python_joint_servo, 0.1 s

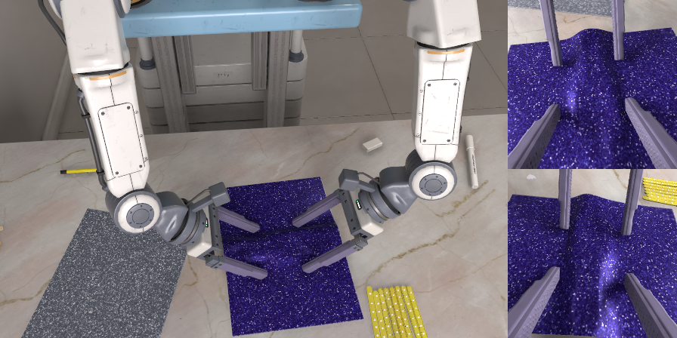R joints -6 67 89 71 49 32, 732 33 776, -4 71 -70, 100 5 0, 80. L joints 14 66 92 61 53 26, 727 121 776, 3 -71 -70, -100 -4 0, 80. Torso joints 705. Camera 1120 -5 1475, -63 6 -78, 9 100 0
right.servo_j([-0.097, 1.176, 1.559, 1.235, 0.859, 0.552])
right.gripper.move(0.080)
left.servo_j([0.243, 1.159, 1.612, 1.067, 0.927, 0.461])
left.gripper.move(0.080)
torso.move(0.705)

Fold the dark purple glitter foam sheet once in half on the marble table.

right.servo_j([-0.101, 1.157, 1.563, 1.219, 0.852, 0.578])
left.servo_j([0.238, 1.167, 1.609, 1.070, 0.912, 0.465])
torso.move(0.704)
